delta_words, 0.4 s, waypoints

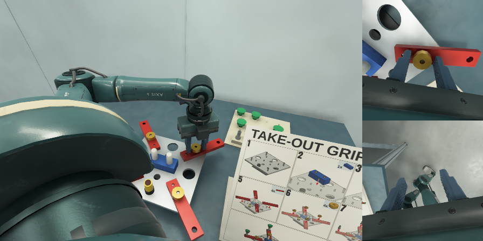R 485 355 -227, 0 100 0, -5 0 -100, 60. L 48 432 382, 0 100 0, 96 0 27, 41. Base. Head 50 40. Camera 522, 0 64 77, 100 0 0

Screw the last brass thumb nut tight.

R right 0 L right 0 ccw 45 close 40 B500500500
